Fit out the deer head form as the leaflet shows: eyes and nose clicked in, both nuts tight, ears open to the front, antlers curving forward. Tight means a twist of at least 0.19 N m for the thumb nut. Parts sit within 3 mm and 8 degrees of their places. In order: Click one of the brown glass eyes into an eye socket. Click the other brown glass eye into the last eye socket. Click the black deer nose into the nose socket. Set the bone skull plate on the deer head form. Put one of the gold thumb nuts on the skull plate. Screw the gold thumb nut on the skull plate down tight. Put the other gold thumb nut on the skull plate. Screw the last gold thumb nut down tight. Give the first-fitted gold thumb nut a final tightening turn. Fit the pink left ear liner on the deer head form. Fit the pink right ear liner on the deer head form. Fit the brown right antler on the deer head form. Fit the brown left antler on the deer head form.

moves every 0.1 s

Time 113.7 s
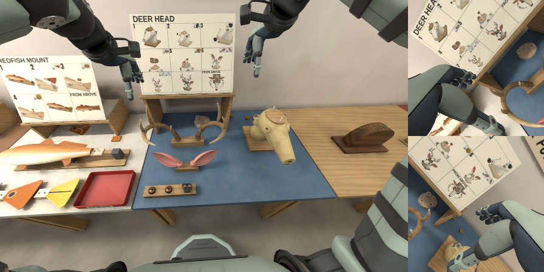C548 R534542353500600500495500600081t513490603i518589604m503589605r489590602e563512271 L450553343500600500505500400081t513510603i518411604m503411605r489410602e423510255 E497548

R500499499 L500499499
R500497498 L500497499
R500490498e499492501 L500490499e501491502
R501481498e500483501 L500481498e500482501
R501474499e498477501 L501474498e501477501
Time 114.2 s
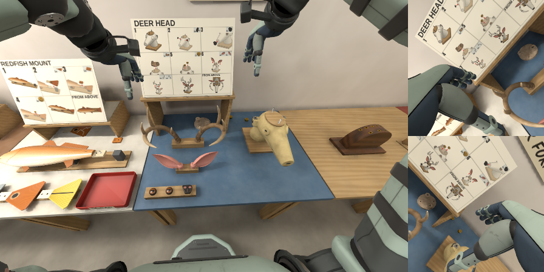C548 R534541353500600500495500600081t513490603i518589604m503589605r489590602e563513271 L450552342500600500505500400081t513510603i518411604m503411605r489410602e424511254 E497548

R500473498e495478501 L501473498e503477501
R500475499e496479502 L501475499e503478502
R500478499e498479502 L500477499e501479502
R500481499e501480502 L500481499e499480502
R500487499e505483502 L500487499e497483502
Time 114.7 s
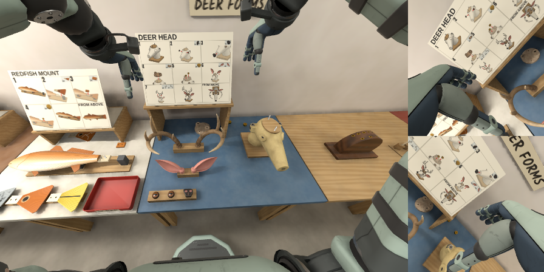C548 R534541353500600500495500600081t513490603i518589604m503589605r489590602e562512271 L450551343500600500505500400081t513510603i518411604m503411605r489410602e424510254 E497548

hold
hold
hold
R500499498 L500499499
hold
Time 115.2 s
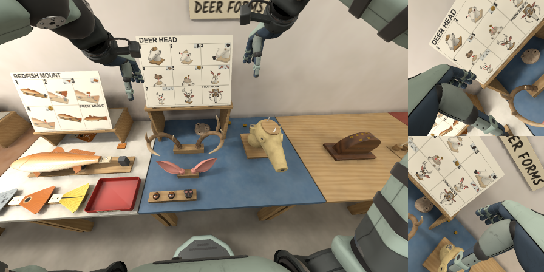C548 R534542353500600500495500600081t513490603i518589604m503589605r489590602e563512271 L450553343500600500505500400081t513510603i518411604m503411605r489410602e423510255 E497548

hold
Lr500506501
Li501500500m501500500r500528499
Li502500500r501552479
Lm502500500r502548457
